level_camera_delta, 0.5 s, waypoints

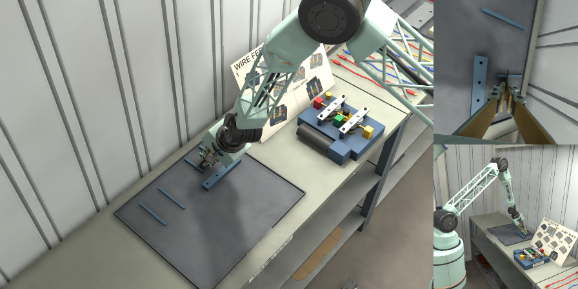R -67 1287 1045, -33 86 38, -63 -50 59, 4. Base. Camera 2099, -2 76 65, 100 3 0

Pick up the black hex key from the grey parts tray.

R513466503504496496496 B500500500
